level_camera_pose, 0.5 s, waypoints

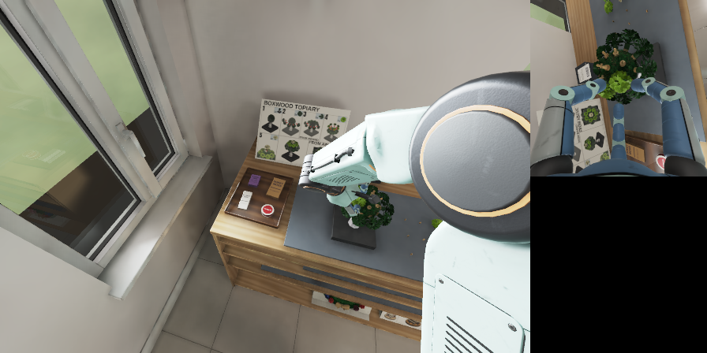R 278 538 396, 64 72 27, -66 69 -28, 43, tips 0 -29 146, 25 15 146, -26 15 147. Base. Head 15 48. Camera 1570, 0 74 67, 100 0 0
R570634349564572527434569472043t500500500i500500500m500500500 B500500500 E500500

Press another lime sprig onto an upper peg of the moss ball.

R577626344564575514429566475043i499500500
